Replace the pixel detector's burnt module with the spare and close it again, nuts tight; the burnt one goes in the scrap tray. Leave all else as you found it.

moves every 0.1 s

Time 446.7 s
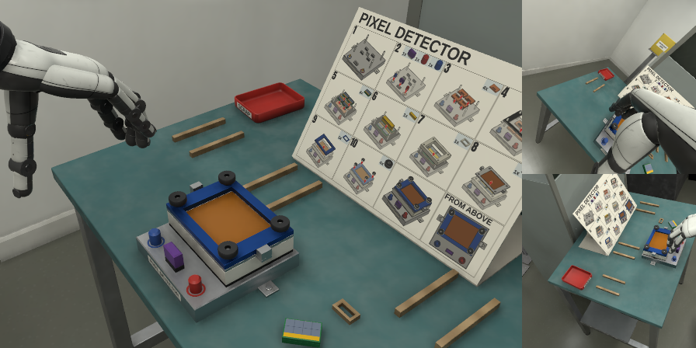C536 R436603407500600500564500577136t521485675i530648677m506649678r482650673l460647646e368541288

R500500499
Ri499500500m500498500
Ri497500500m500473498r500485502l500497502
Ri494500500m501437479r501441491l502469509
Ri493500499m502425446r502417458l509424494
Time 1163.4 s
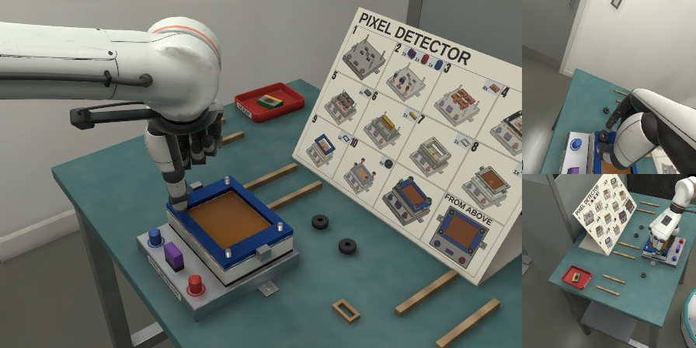C536 R466626417502600500476501597021t521537676i521596678m509562605r486557594l470556585e396540329

R500500499500482502500
R500500499499481501500
R500500500499484501500
R500502500499492501500
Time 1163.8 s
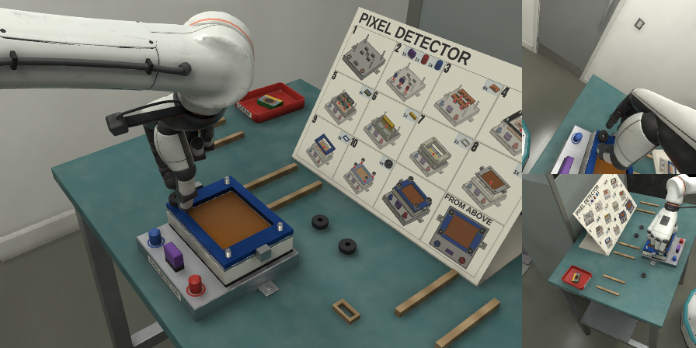C536 R466625417501600500451500587021t521537676i521596678m509562605r486557594l470556585e404540334

R500503499
R499503499
hold
R499501500500500500500
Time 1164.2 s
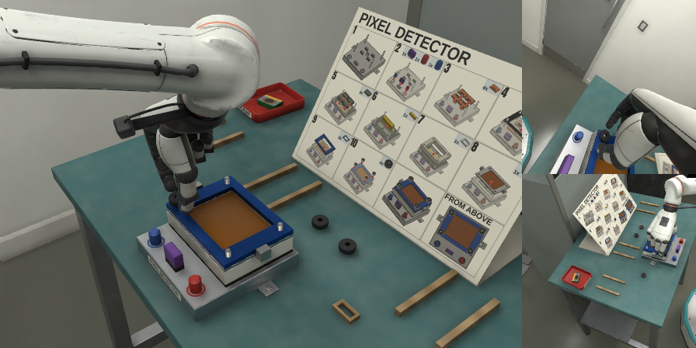C536 R466627417500600499449500586021t521537676i521596678m509562605r486557594l470556585e405540335

hold
hold
Rt500501500i500498500
Rt500504500i500495500
Ri500495500
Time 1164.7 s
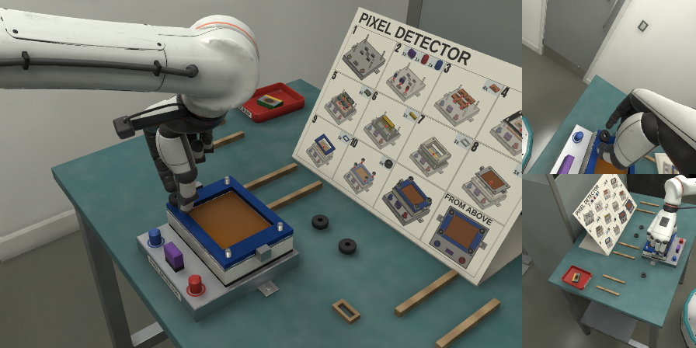C536 R466627417500600500449500586019t521538676i521594678m509562605r486557594l470556585e405540335

Rt500504500i500495500
Rt500503500i501495500
Rt500503500i501495500
Rt500503501i500499500
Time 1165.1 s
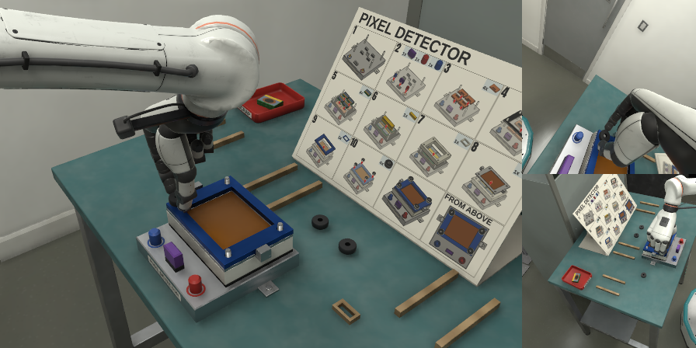C536 R466627417500600500449500586012t522542676i522589679m509562605r486557594l470556585e405540335

Rt499500500i500497499
Rt500507498i501490497m500500498r500500498l501500498
Rt501515496i502482495m500499495r500500496l501500496
Rt502519494i503479493r500500496
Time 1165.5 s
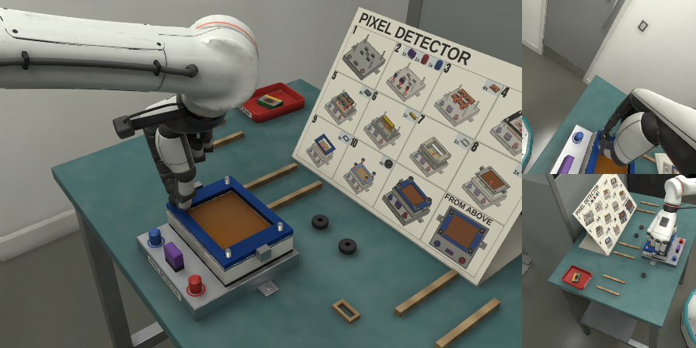C536 R466627417500600500449500586009t521544676i522587678m509562602r486557591l470556582e405540335

Rm500500495r500500496l501501496
Rt502519494i503480493m500500495r500500496l501501496
Rm500500496r500501496
Rt502518495m500500496r500501496l500500497
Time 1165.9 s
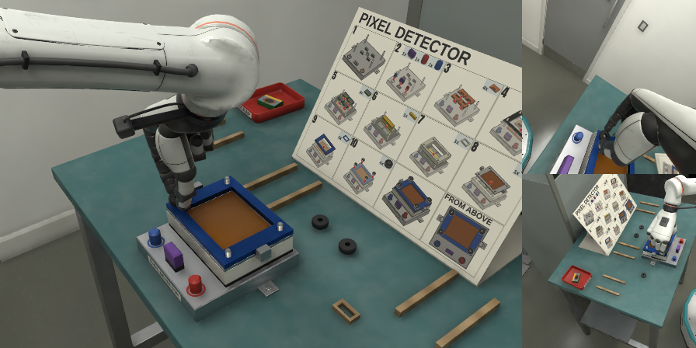C536 R466627417500600500449500586008t521545676i522587678m509562597r486558586l471557577e405540335

Rm500500496r500501496l500500497
R501500499500504500500m500500496r500501496l500501497
R501500498500508500500m500500496r500501497
R500500498500513500500m500501497r500502497l500501498
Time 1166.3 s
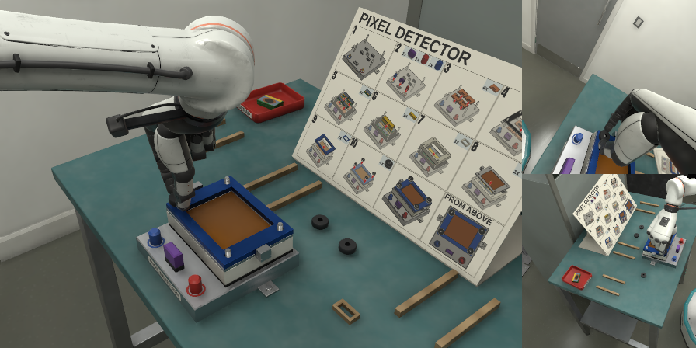C536 R466627417500600499456500590008t521545676i522587678m509562591r486559581l470558574e403540334

R501500499500518500500
R501500499500520499500m500502498r499502498l499501499
R500500499500520499500
R500500499501521499500
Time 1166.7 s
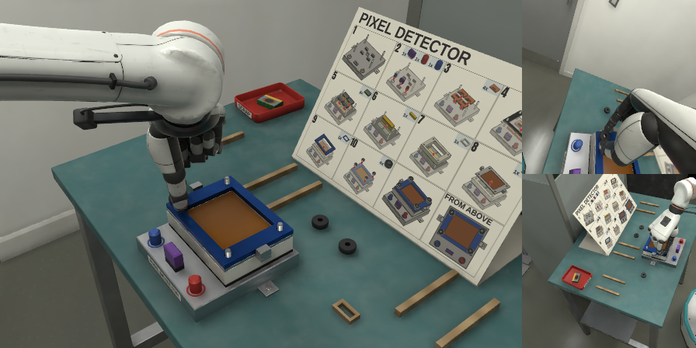C536 R466627417499600499485501599009t519545676i522586678m509564589r485561579l469559572e396540329

R500500499501521499500
R499500498500521499500t506519495i503481494
R500500498500520499500t506517495i503483495
R500500499500520499500t506511497i502487497m500499501r500500501l501500501
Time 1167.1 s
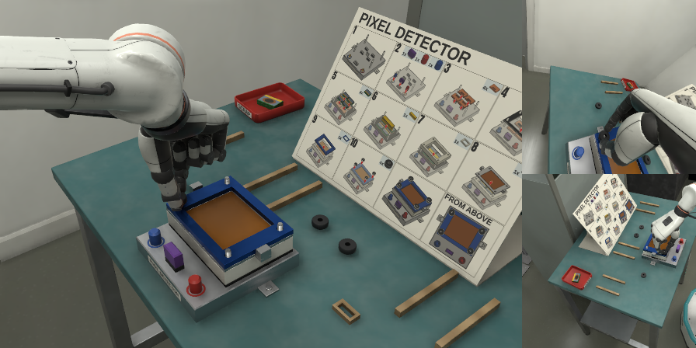C536 R466627417499600499516501599007t519546676i523585678m509564589r485561579l469559572e388541323

R500501499500520499500t505505499i501492498m500499503r500499502l501499502
R500501498500521499500t505503500i500495499m500499505r500499504l501499504
R500501498500521499500m500499506r500498505l501498504
R499501499500521499500m500499505r500499504l501499504
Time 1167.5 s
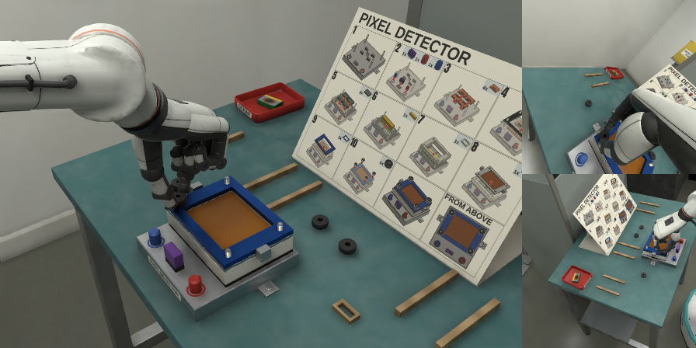C536 R466626417499600499546501589007t521546676i522586678m510562595r486559585l470557577e383543317

R499502499500520499500i500494498m499500504r500499503
R500502499500520500500
R500502499500520500500r500500501l500500501
R500502499499520499500
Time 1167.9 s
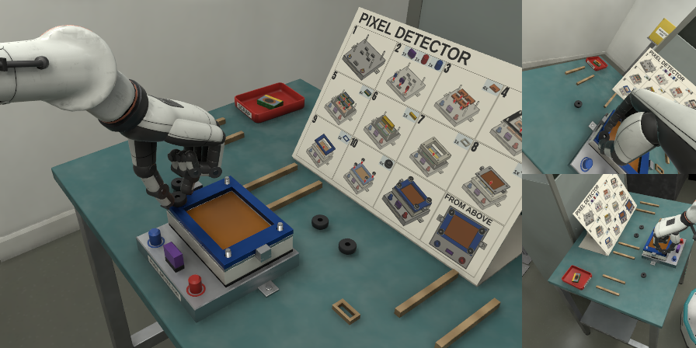C536 R466626417499600500570501571007t521545676i522586678m509562598r486558587l470557579e383544312

R500502499499520499500
R500502500499521500500
R499502500499521500500
R499502499499521499500
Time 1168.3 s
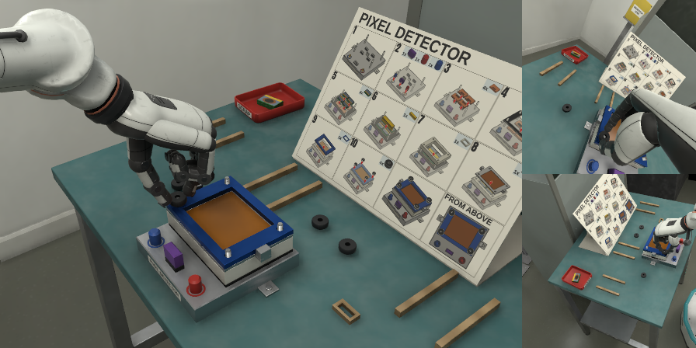C536 R467626417499600500587501550008t520545676i522586678m509562598r486559587l470557579e386544310

R500502499500521499500
R500503499499521500500
R500503499499520501500
R500503499499520501500
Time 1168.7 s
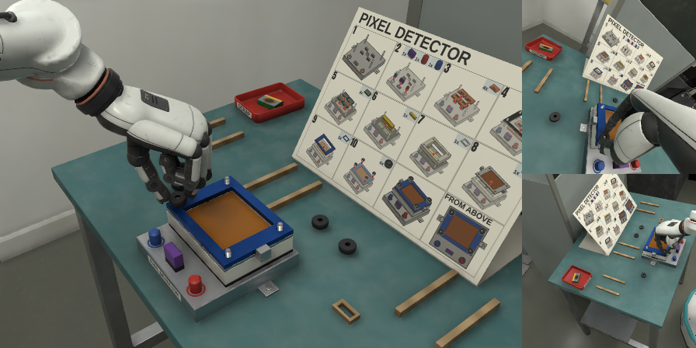C536 R467626417499600501598500518007t522545676i522585678m509562598r486559587l470557579e391542313

R500502499499521500500
R499502500499521500500
R499503500499520501500
R499503500499520501500
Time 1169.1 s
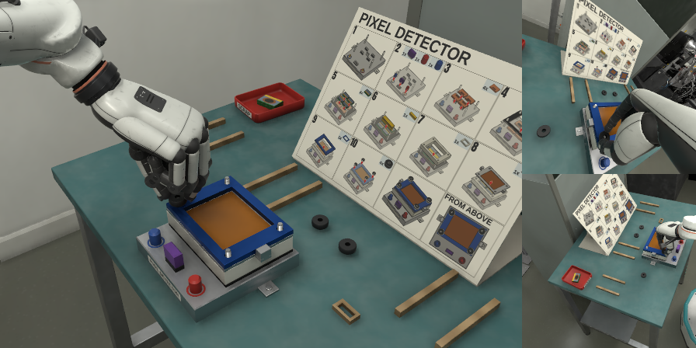C536 R467626417500600501599500487007t521545676i522584678m509562598r486559587l470557579e396541320

R499502499499521501500
R499502499498521501500
R499502499498521501500i500497499m500500501r500500501
R499503498499521501500
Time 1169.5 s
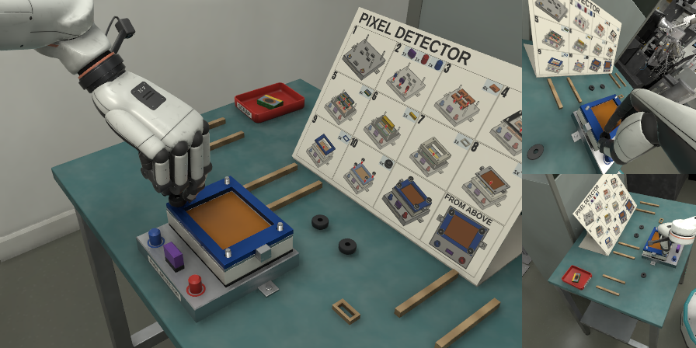C536 R467626418500600501590500457005t523547676i523584677m509562598r486559588l470557579e400540330

R499503497499521501500t500503499i500497499
R498502497499521501500
R498503499499521501500
R499503499499520501500
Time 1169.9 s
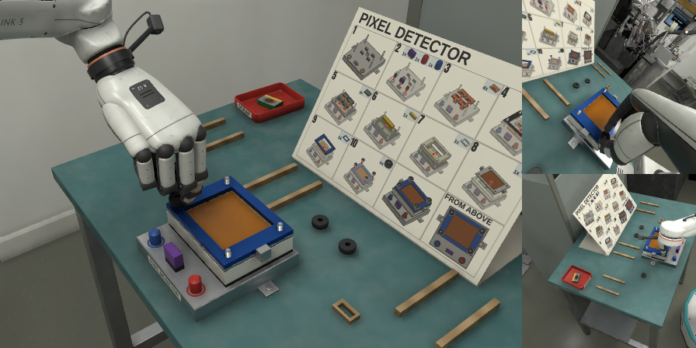C536 R467626417500600501576500435006t522546676i523584677m509562599r486559588l470557579e403540340

R499502499499521501500
R498502499500521501500
R499502499500520501500
R498503499499521501500
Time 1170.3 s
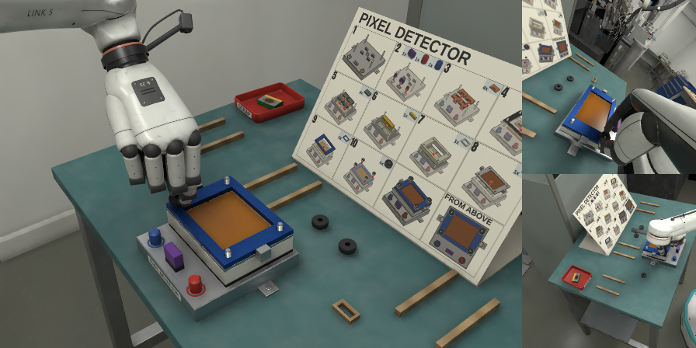C536 R468626417500600501549501413005t522547676i523584677m509562599r486559588l470557579e407542348

R498503499499521501500t502503499
R498503499500517501500
R497502499500513501500
R496502498500508502500
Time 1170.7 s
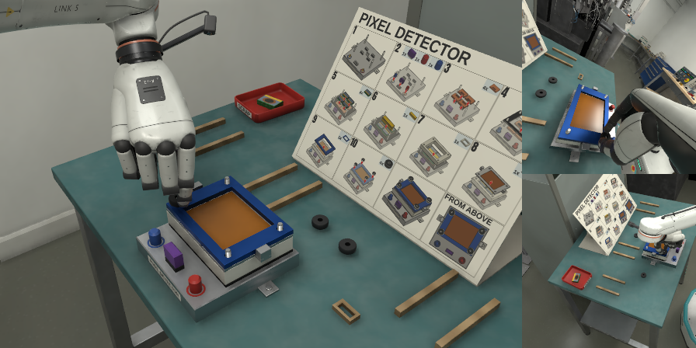C536 R468626417501600500528500404004t523547675i523584677m509562599r486559588l470557579e410543355

hold
R496502499
Rt500503500
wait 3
R499499499500500500500
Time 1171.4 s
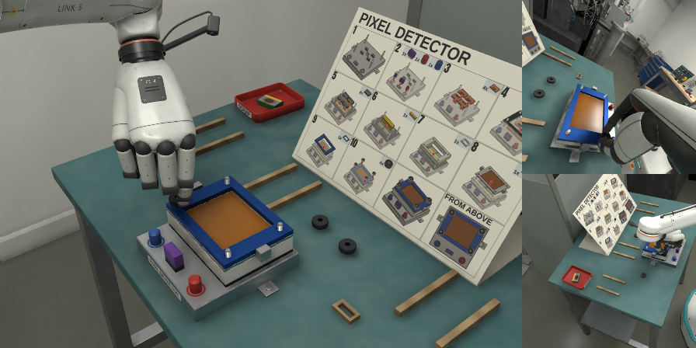C536 R468626417500600500527500404004t523548676i523583677m509562599r486559588l470557579e411543355

hold
R499500499t501503499i500496500
hold
R500499499500500500500t500503499
hold
Rt500503499i500496499
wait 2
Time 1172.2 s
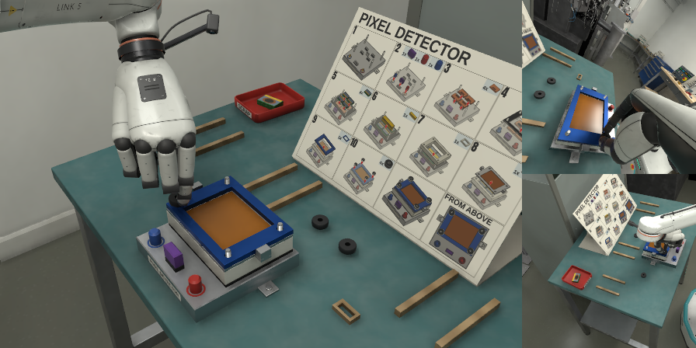C536 R468626417501600500528500404001t523550675i523582678m509562599r486559588l470557579e411543355

Rt499500500m500500501l501499501
Rt499495501i500503500m500500503r500499502l500499502
Rt498489501i499511500m500500503r500498504l500500502
Rt499487501i499514500m500500503r500498504l500500502
Rt499491501i498512500m500500503r500500503l500500502
